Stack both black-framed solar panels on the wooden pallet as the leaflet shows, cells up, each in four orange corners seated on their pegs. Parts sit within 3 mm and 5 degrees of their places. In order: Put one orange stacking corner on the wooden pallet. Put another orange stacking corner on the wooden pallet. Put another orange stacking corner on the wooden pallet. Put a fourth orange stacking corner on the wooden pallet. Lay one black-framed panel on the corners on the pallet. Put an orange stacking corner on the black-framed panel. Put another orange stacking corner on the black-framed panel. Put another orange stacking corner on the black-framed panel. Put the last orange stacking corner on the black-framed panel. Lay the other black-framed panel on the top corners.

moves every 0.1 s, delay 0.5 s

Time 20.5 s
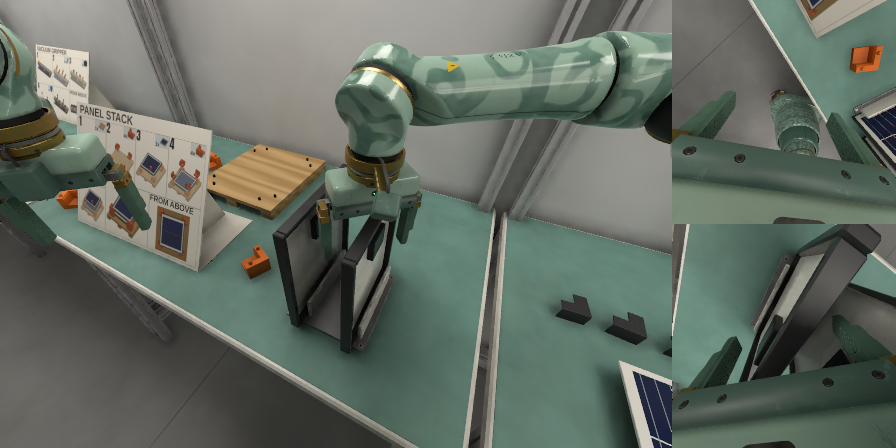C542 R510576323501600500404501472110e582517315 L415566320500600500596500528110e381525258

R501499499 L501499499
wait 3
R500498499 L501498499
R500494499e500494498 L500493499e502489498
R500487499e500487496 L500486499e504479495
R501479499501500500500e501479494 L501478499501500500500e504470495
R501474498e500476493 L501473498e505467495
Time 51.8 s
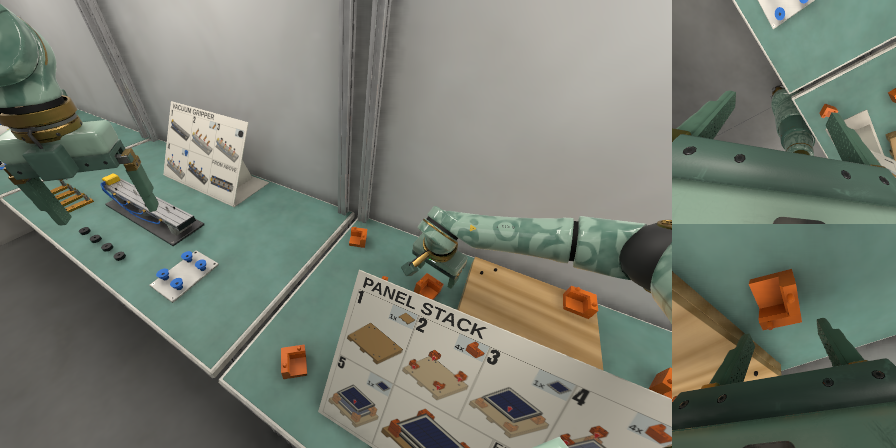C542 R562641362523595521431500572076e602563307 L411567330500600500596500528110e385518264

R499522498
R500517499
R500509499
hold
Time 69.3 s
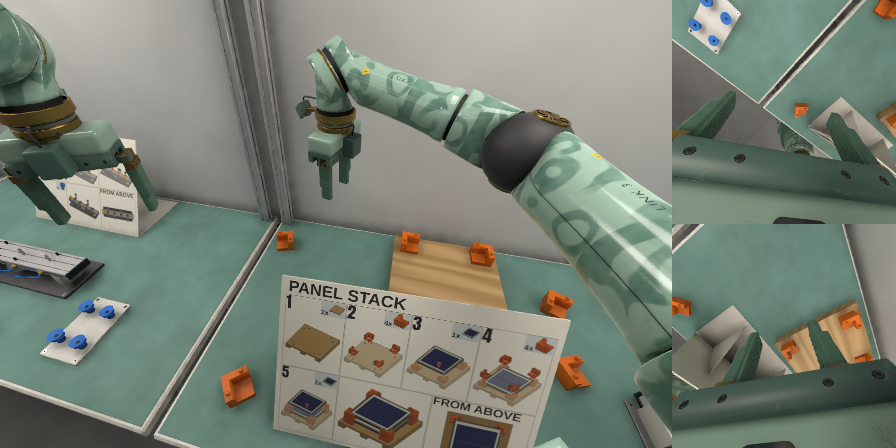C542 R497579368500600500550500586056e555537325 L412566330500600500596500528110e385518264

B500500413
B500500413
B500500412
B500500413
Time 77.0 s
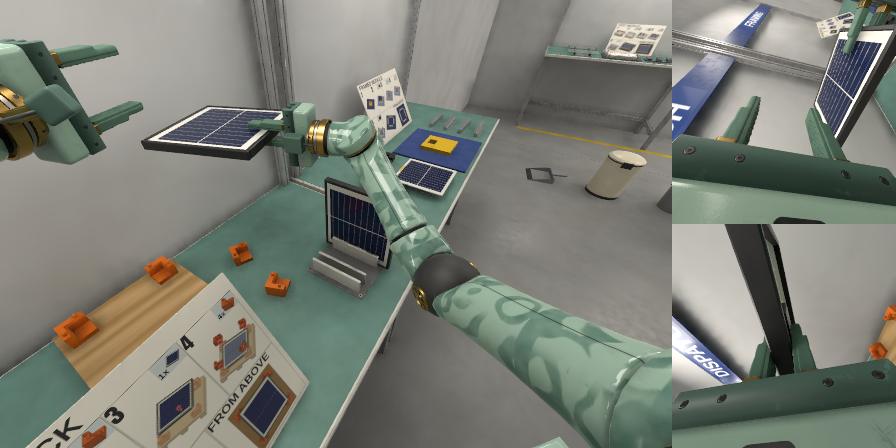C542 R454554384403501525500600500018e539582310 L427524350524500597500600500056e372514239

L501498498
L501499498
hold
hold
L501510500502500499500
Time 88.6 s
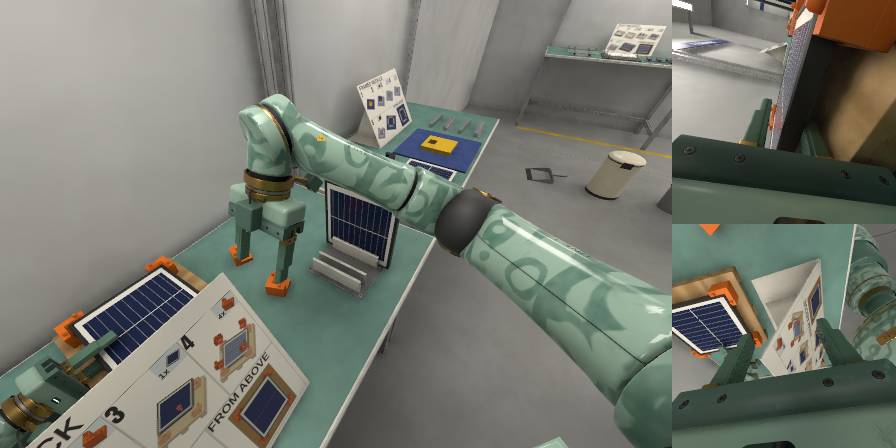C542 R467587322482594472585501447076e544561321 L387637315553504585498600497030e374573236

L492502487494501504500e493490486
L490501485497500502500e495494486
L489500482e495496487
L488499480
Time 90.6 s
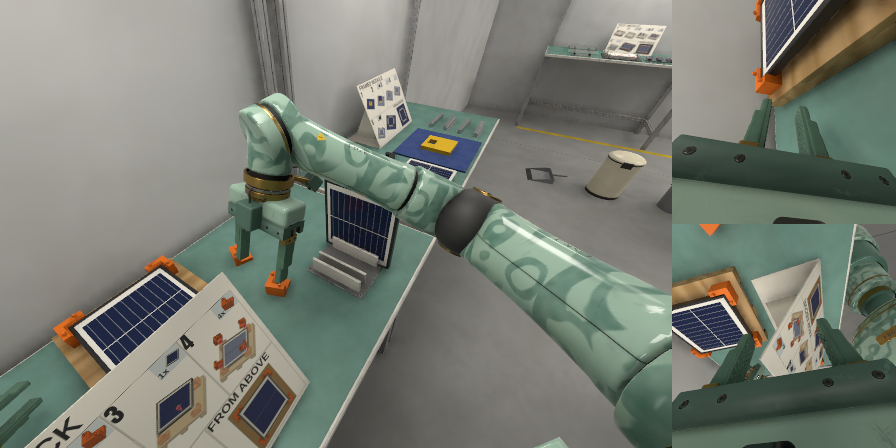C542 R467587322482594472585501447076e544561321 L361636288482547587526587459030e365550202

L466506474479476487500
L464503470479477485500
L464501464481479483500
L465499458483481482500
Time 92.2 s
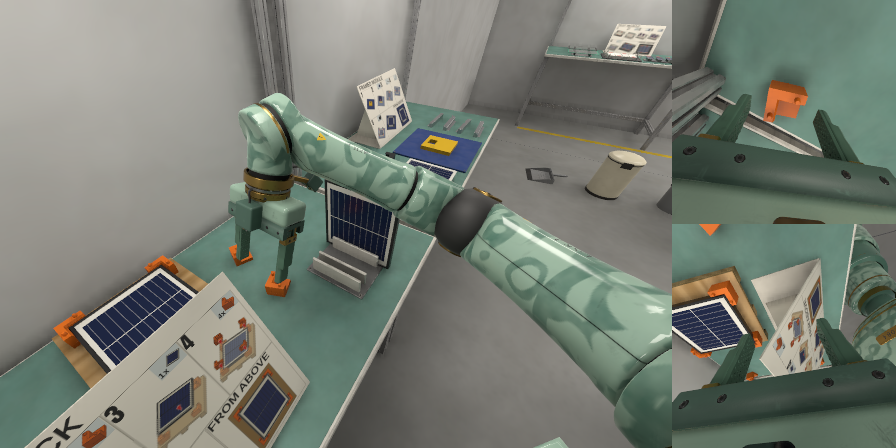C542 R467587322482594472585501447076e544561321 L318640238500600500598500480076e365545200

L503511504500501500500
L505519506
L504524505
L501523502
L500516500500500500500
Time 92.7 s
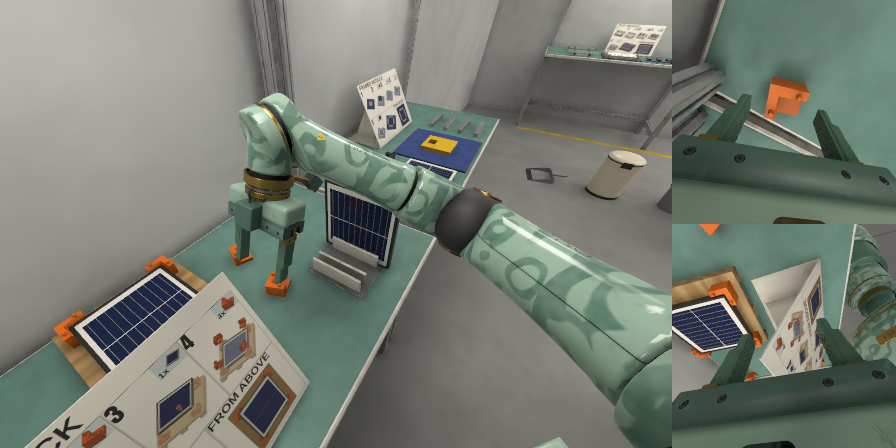C542 R467587322482594472585501447076e544561321 L318640238500600500598500480076e365545200

L500508499
hold
hold
L500499500500500500460
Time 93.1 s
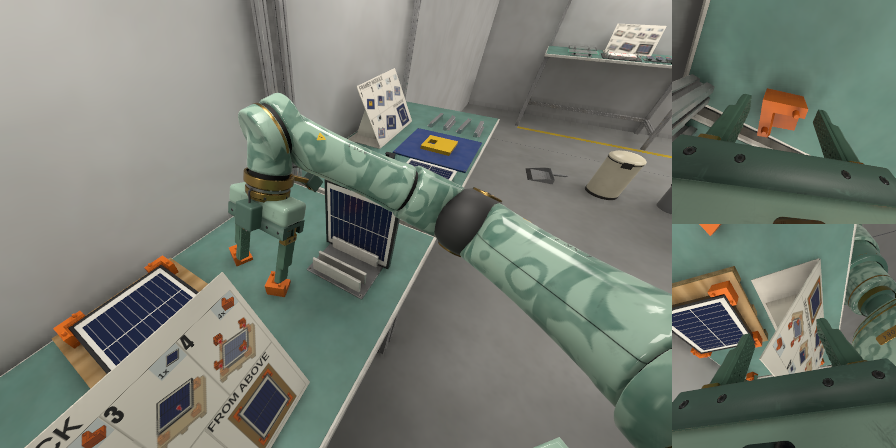C542 R467587322482594472585501447076e544561321 L319650240500600500598500479076e364549206

L500499500500500500460
L500499500500500500460
L500499500500500500490
L501500500500500500490
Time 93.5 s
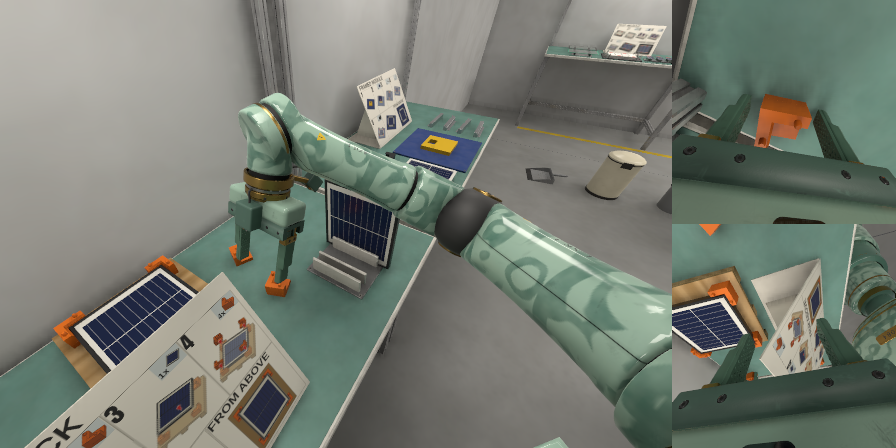C542 R467587322482594472585501447076e544561321 L319651240500600500598500479073e364550207

L501500500500500500490
hold
hold
hold
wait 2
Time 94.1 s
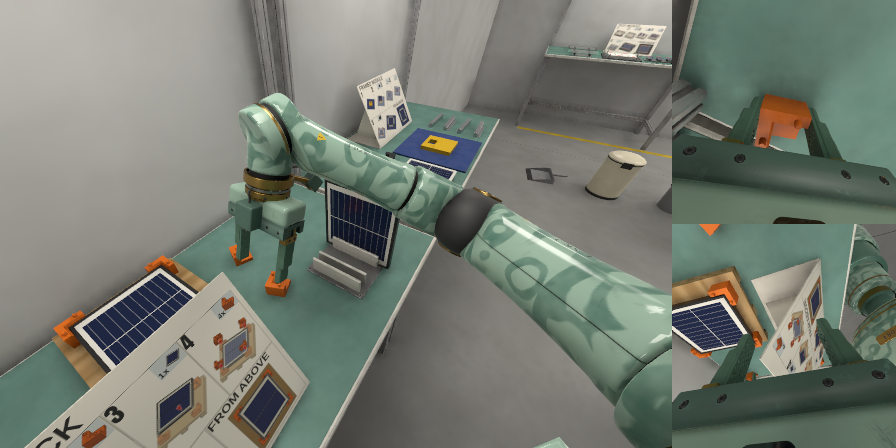C542 R467587322482594472585501447076e544561321 L319651240500600500598500479049e364550207

hold
L500500499
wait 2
L500487499
L500472501
L505463509500496500500
L510463520500491500500
L516473534500486500500
L520484544500482499500
L522491549499479499500
L523492549499479500500
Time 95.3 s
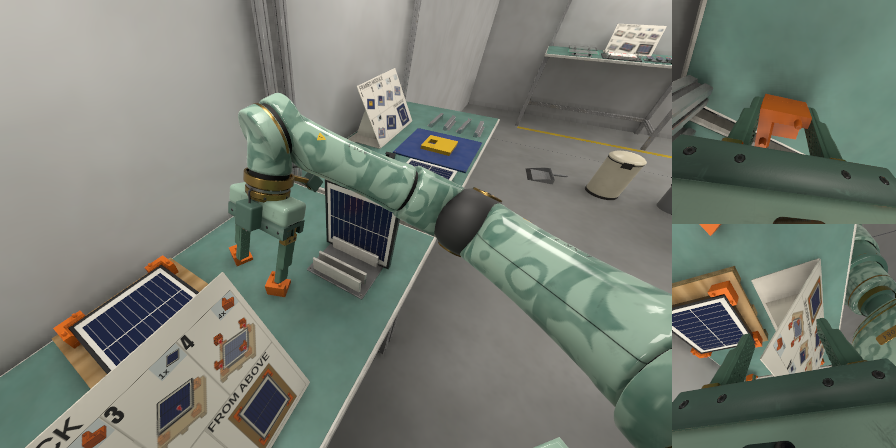C542 R467587322482594472585500447076e544561321 L320644240500600500598500479049e364546202

L523491549500479500500
L523491549501479500500
L523492548500479500500e501501535
L523492548500479500500e503499537
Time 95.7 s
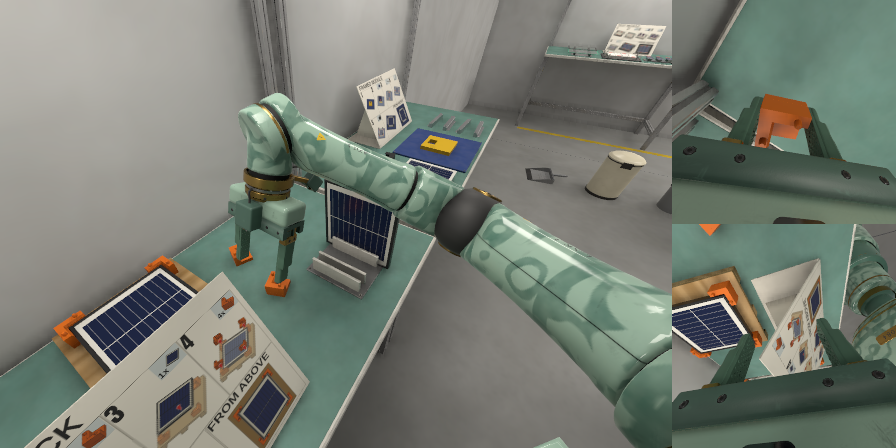C542 R467587322482594472585500447076e544561321 L327634258500600500600500506049e364546206

L523491548500479500500e505499538
L523491548501479500500
L523491548501479500500
L523491548500479500500
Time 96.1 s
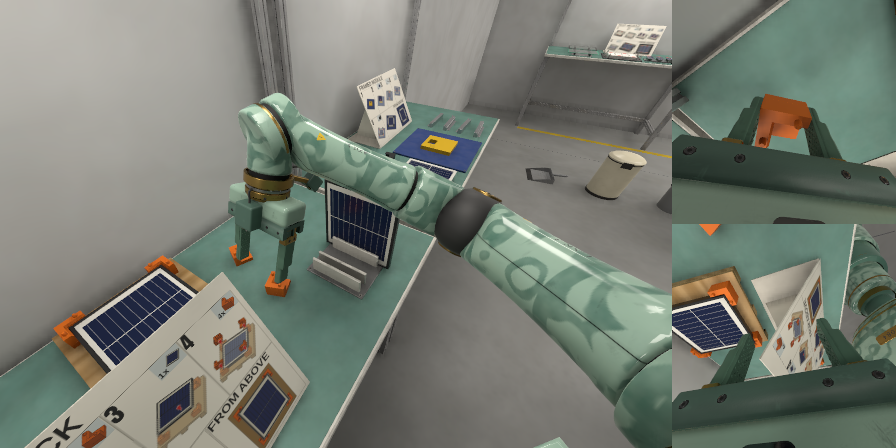C542 R467587322482594472585501447076e544561321 L335631276500600500595500532049e364547219

L523492548500479500500
L522492546500480500500
L518493538500483500500
L513494527501488500500
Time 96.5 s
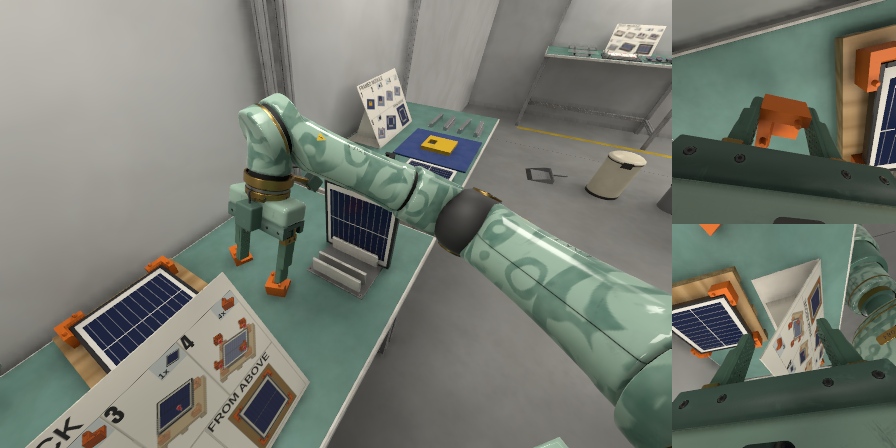C542 R467587322482594472585501447076e544561321 L345628299500600500578500562049e366547235

L507497514501494500500
hold
hold
hold
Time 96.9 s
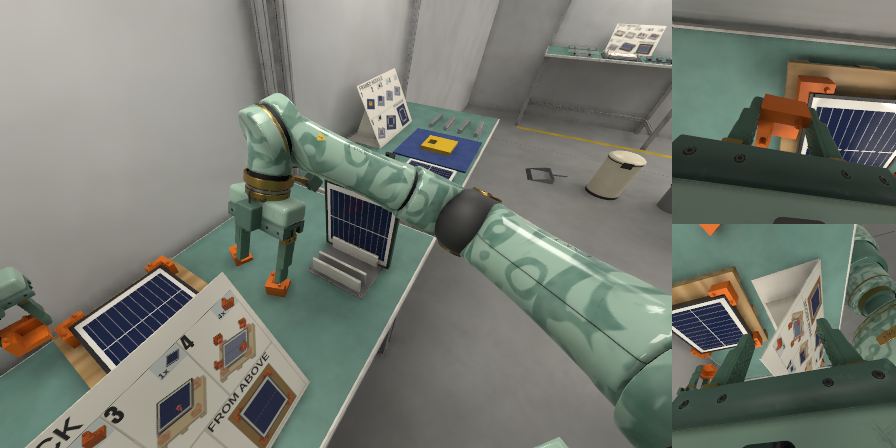C542 R467587322482594472585501447076e544561321 L353625316500600499560500580049e374548253

L500507501500499501500
L499514503
L499517503
L499514502500500501500
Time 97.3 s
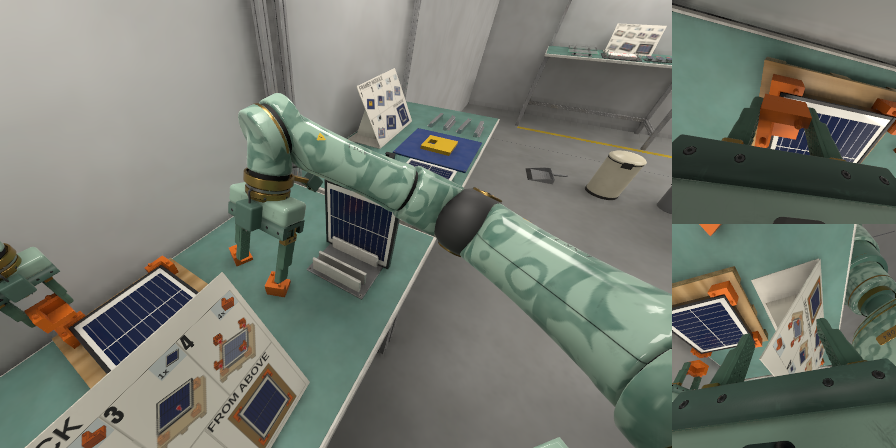C542 R467587322482594472585501447076e544561321 L355624322500600500553500585049e376548256

L500512501
L501509500
L501509500
L500508499
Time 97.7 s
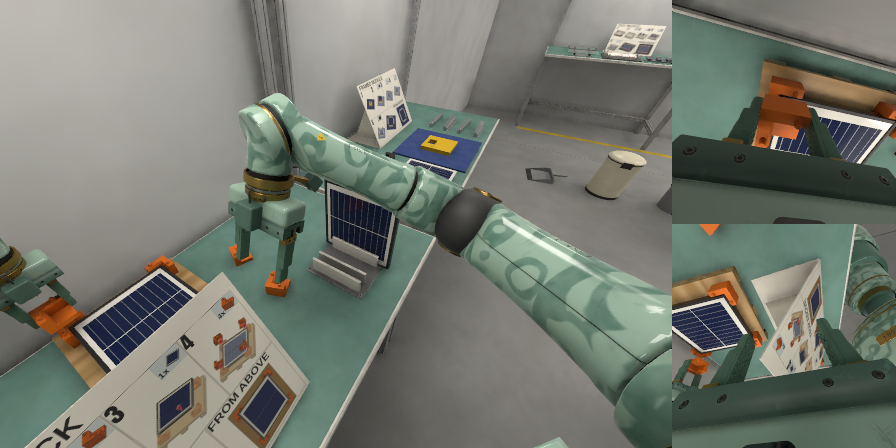C542 R467587322482594472585501447076e544561321 L355628323500600500552500585049e378551258

hold
L500502499
hold
hold
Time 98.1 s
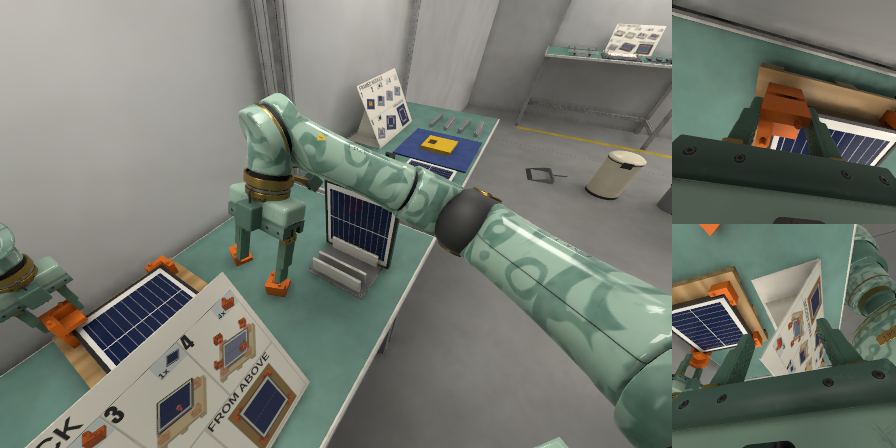C542 R467587322482594472585501447076e544561321 L355633323499600500552501585049e379554260

L500502499499500500527
hold
hold
hold
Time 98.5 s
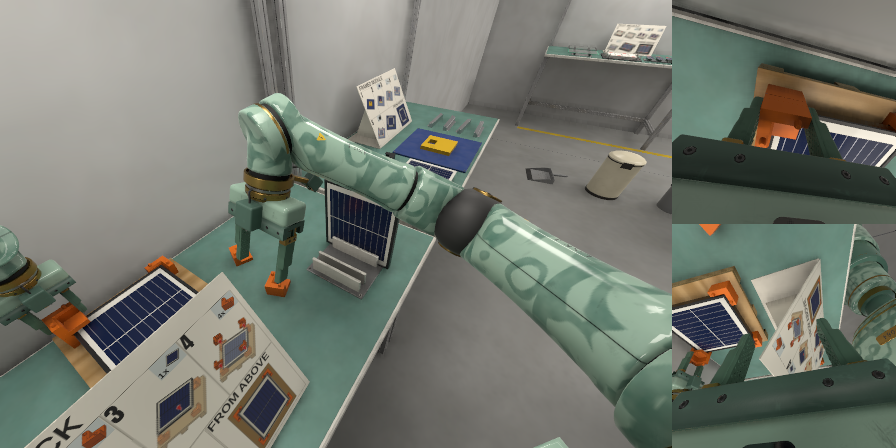C542 R467587322482594472585501447076e544561321 L355634323499600500552501585049e380555260

R500496499 L500491499
R500491499499500500500 L500477500e494483495
R500488500 L504463498500502500500
R500488500 L513454495500506500500
R500491499 L523452492499512500500
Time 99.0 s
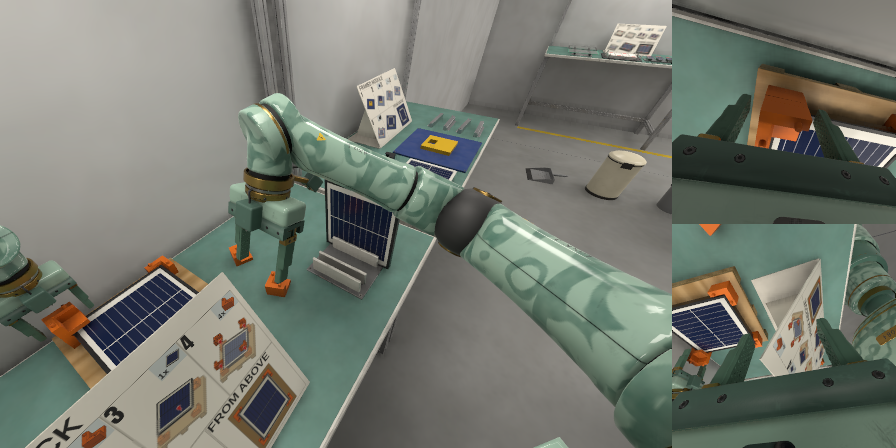C542 R467587322482594472585501447076e544561321 L355635323499600499552501585076e380555260

L531454489499517499500
L536456487499519499500
L537458486499520499500
L538458485499521499500
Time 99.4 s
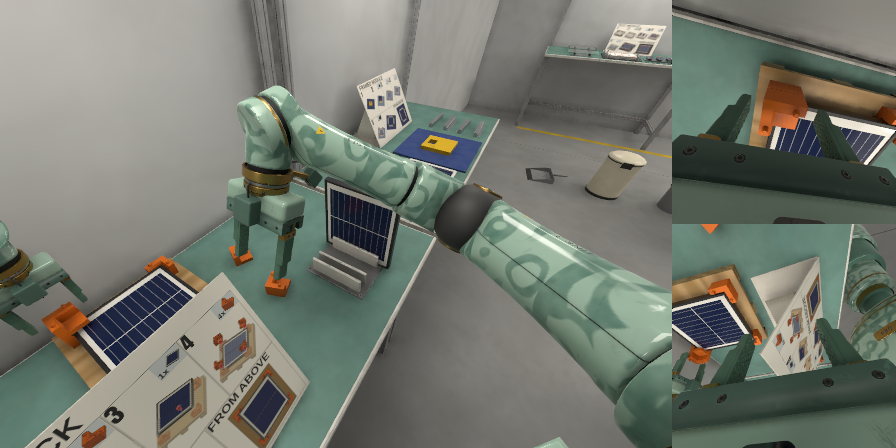C542 R467583322482594471585500447076e544558322 L357622322499600500555501583076e376546256

L538458484499521499500
L538458484499521499500
R501499500 L538459483499521499500
L534464484500518499500
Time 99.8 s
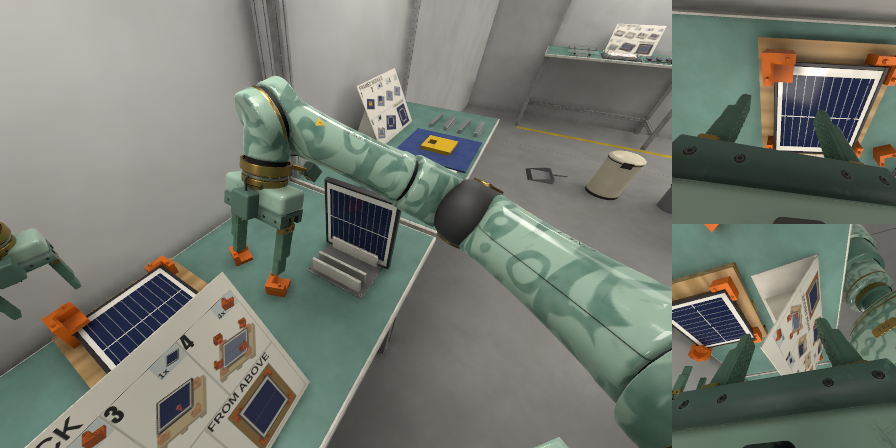C542 R467582321482594471585500447076e543557322 L369605319499600500572501569076e371537247

L526471487500514499500e501484495
L517481492500510500500
L509491496
L503498499
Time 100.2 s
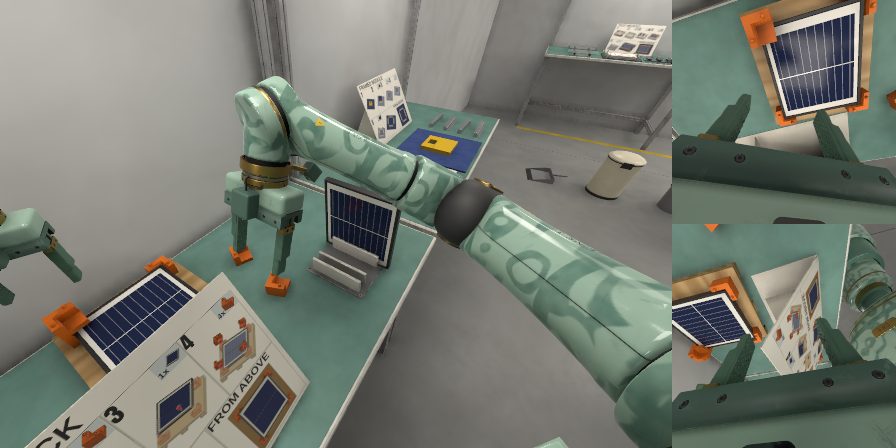C542 R467582322482594471585500447076e543557322 L387586312499600500591501541076e369529242

L500500500499500499500
hold
hold
B500500501
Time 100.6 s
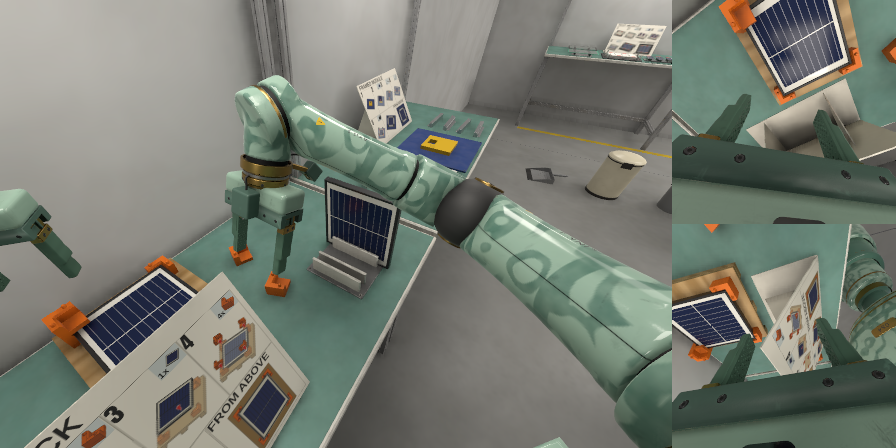C542 R467582322482594471585500447076e543557322 L394578308499600501596501527076e369525241

B500499506
B499498513
B499497520
B499497527
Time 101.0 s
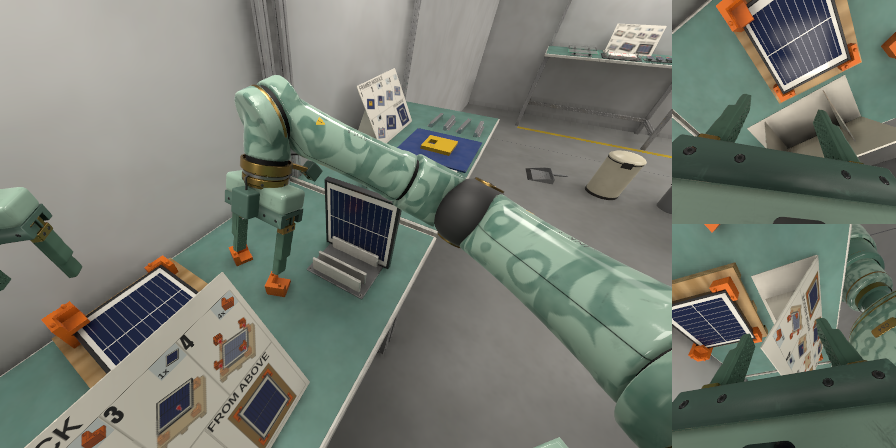C542 R467582322482594471585500447076e544557322 L395578308500600500596500527076e370525241

B499496534
B498495541
B498494547
B498493553
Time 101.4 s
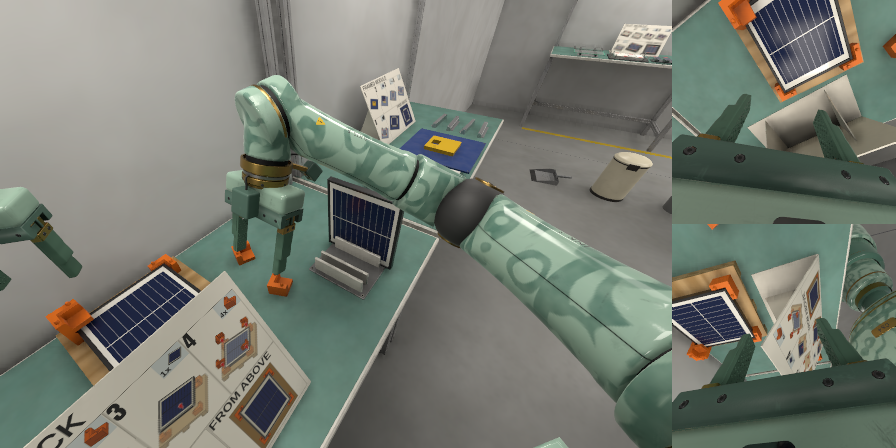C542 R467582322482594471585500447076e543557322 L395578308500600500596500527076e370525240

B498492558
B497492563
B497491569
B497490573
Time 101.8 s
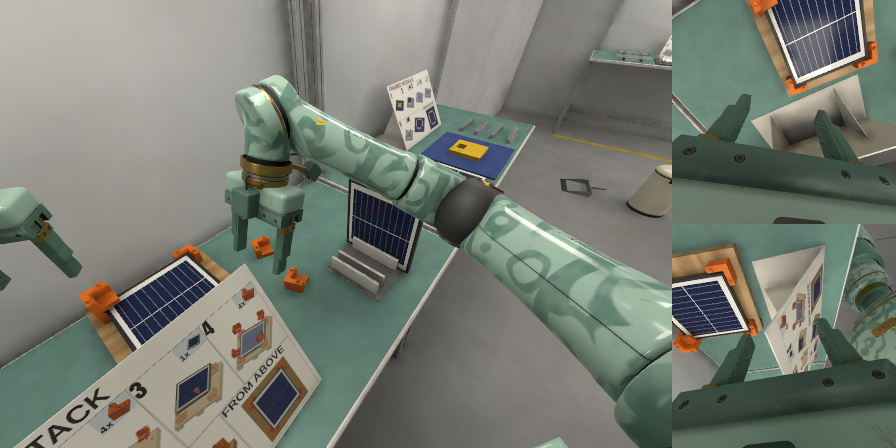C542 R467582322482594471585500447076e544557322 L395578308500600500596500527076e370525241

B497490576
B497490580
B497489583
B497489585
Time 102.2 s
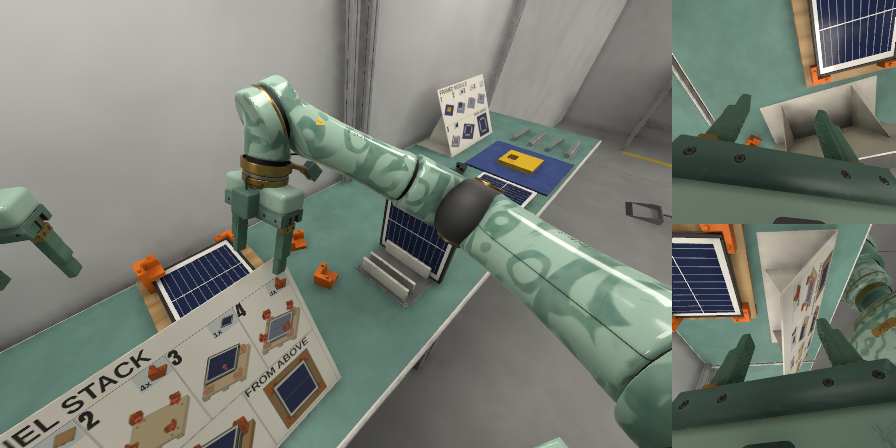C542 R467582322482594471585500447076e544557322 L395578308500600500596500527076e370525241

L501499499 B497489587
B497488588
B497488588
B497489587
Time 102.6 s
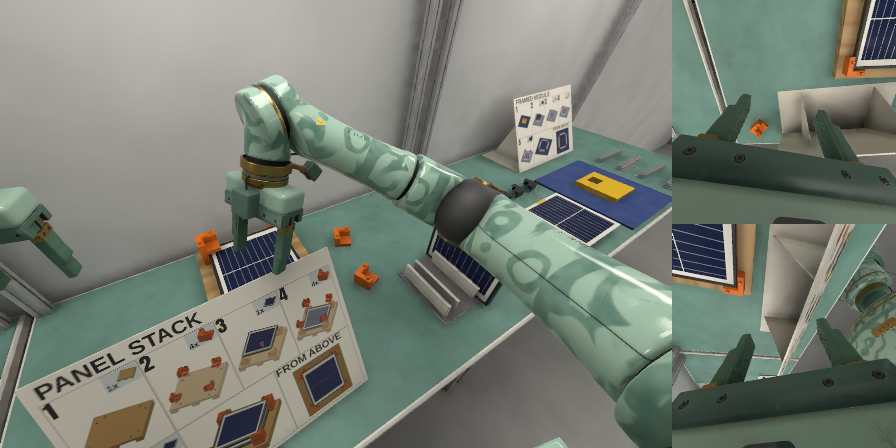C542 R467582322482594471585500447076e541557323 L394578308500600500596500527076e370525237

B497489587
B496489585
B496489583
B497489581
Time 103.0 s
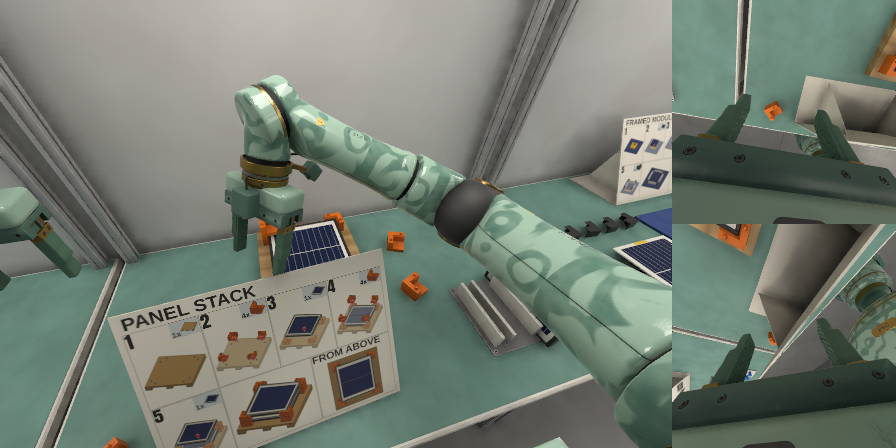C542 R467582322482594471585500447076e544557322 L395578308500600500596500527076e370525241

B497490578
B497490574
B498491570
B498491566
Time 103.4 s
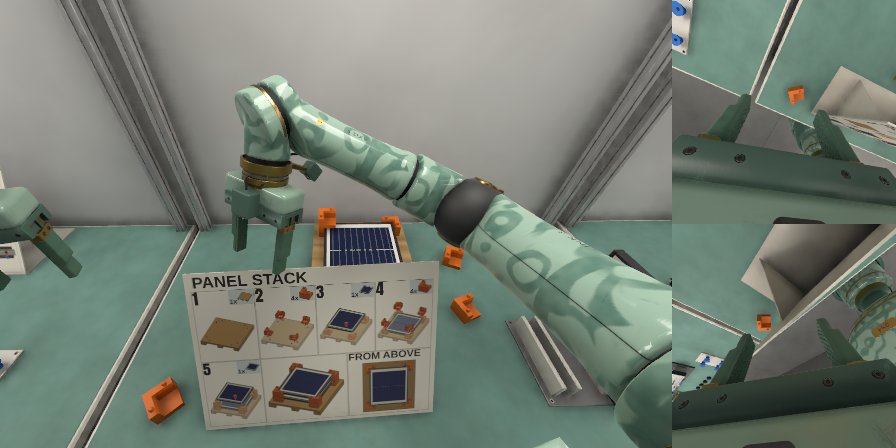C542 R467582322482594471585500447076e541557323 L395578308500600500596500527076e370525237

B498492561
B498493556
B498494549
B498495543
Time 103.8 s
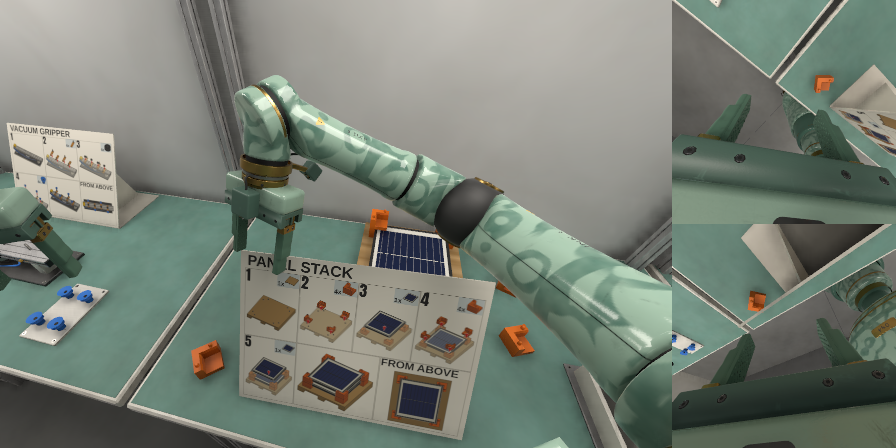C542 R467582322482594471585500447076e542557323 L395578308500600500596500527076e370525238

B498495537
B498496530
B499497523
B500498516
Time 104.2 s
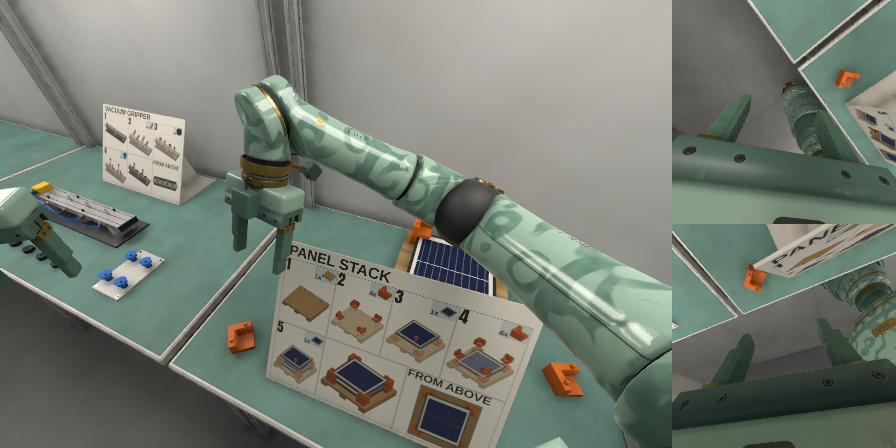C542 R467582322482594471585500447076e544557322 L395578308500600500596500527076e370525241

B500499510
hold
hold
hold
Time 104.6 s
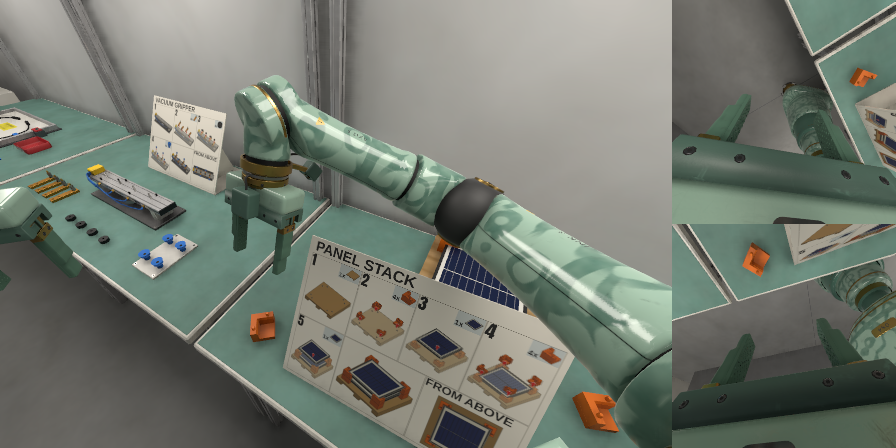C542 R467581322482594471585500447076e543557322 L395578308500600500596500527076e370525240

R499514503502495499500
R497529506505490499500
R495542508508485499500
R494549510509482498500
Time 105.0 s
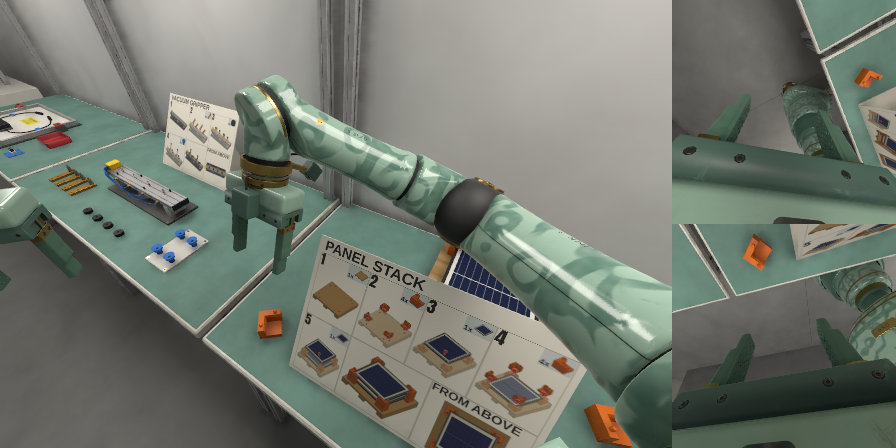C542 R467582322482594471585500447076e544557322 L395578308500600500596500527076e370525241

R493554511510481498500
R493554512510481498500
R493554511510481498500
R493553512510481498500
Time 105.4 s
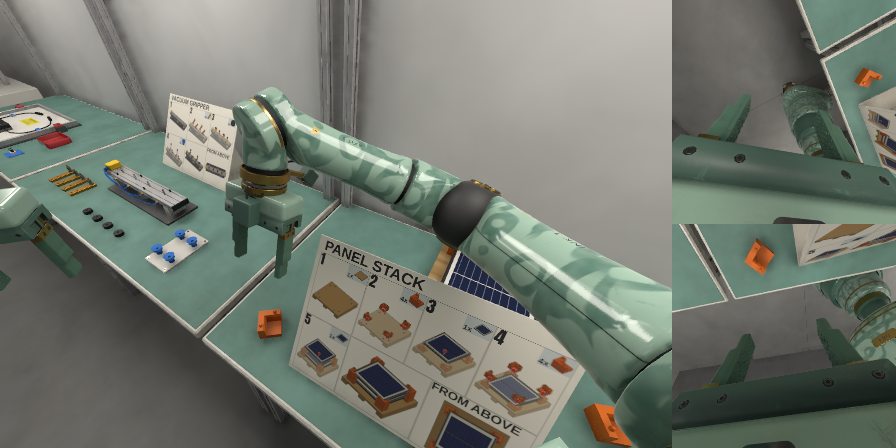C542 R466589323485595474589501455076e542560321 L395578308500600500596500527076e370525241

R493554512510481498500
R493552511510482499500e483512489
R494543509509485499500e485507491
R496530507507489499500
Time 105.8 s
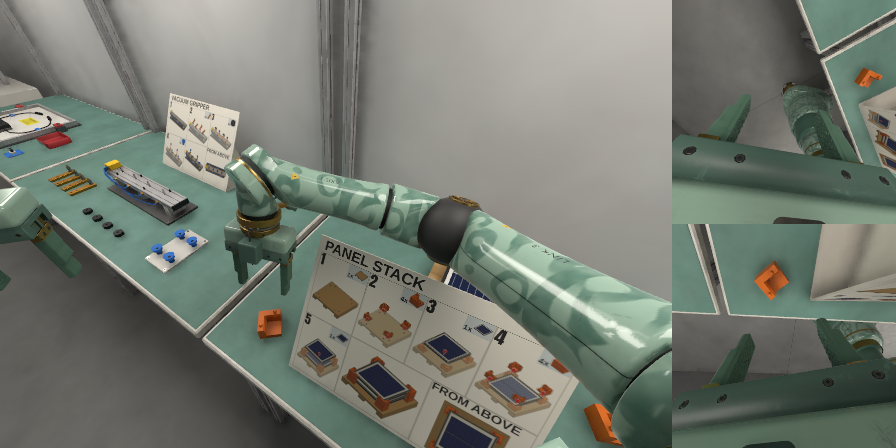C542 R463615329495599485599503485076e536565318 L395578308500600500596500527076e370525241

R498516504504494500500
hold
hold
hold
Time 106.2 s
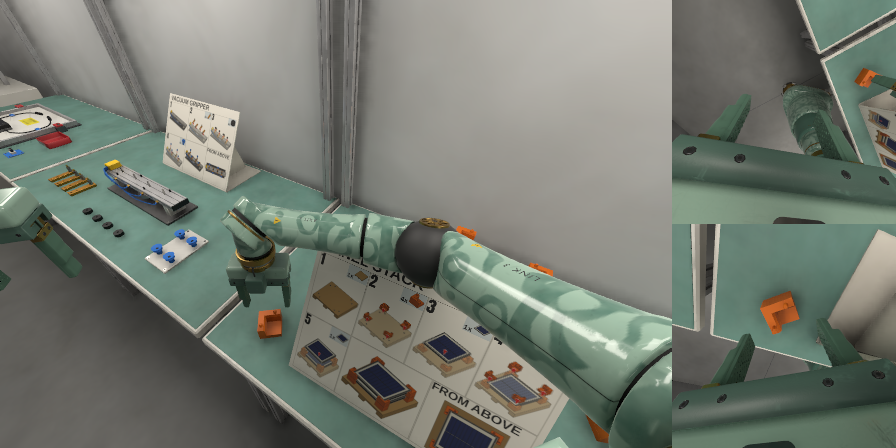C542 R460634333499600496600501508076e529570313 L395578308500600500596500527076e370525241

hold
hold
R499499500
hold
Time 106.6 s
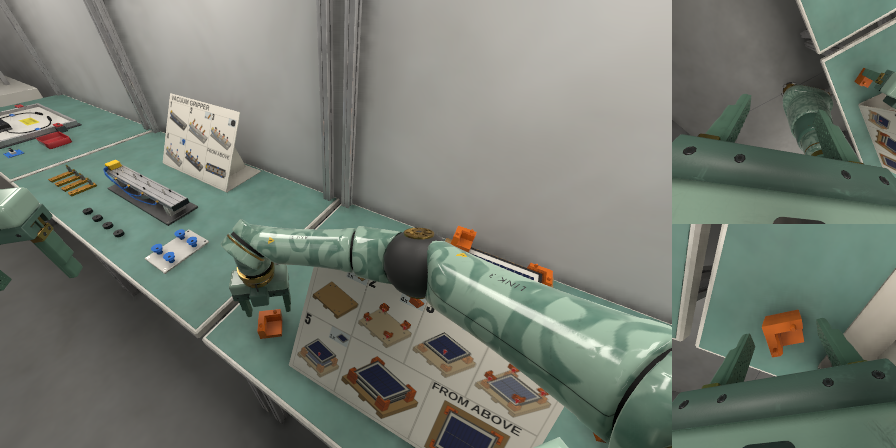C542 R459640335500600500599500516076e527571312 L395578308500600500596500527076e370525241

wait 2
R500507497500501500500
R500514495
R500521496499501499500
R500522498
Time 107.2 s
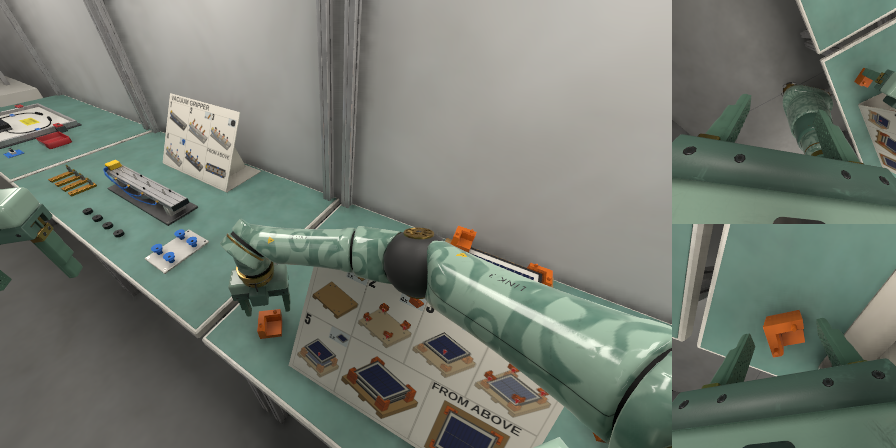C542 R459640335500600500599500516076e527571312 L395578308500600500596500527076e370525241

R500517499
R501510499
hold
hold
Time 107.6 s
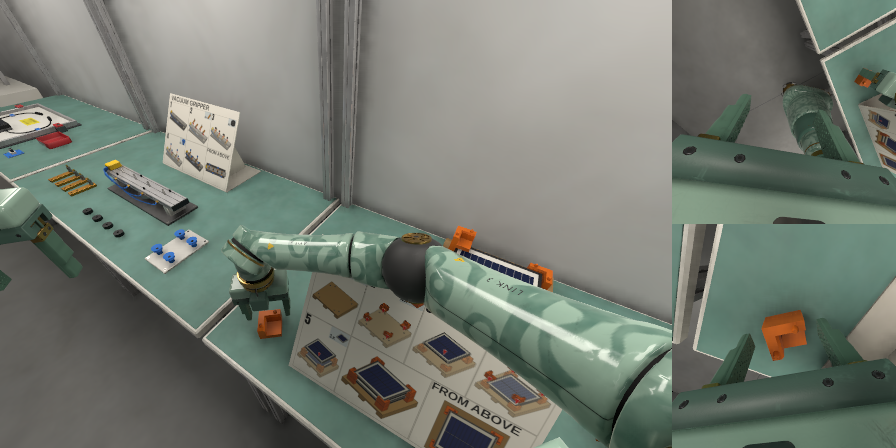C542 R459645334500600500599500514076e525574310 L395578308500600500596500527076e370525241

hold
R500499500501500500460
R500500500501500500460
R500500500500500500460
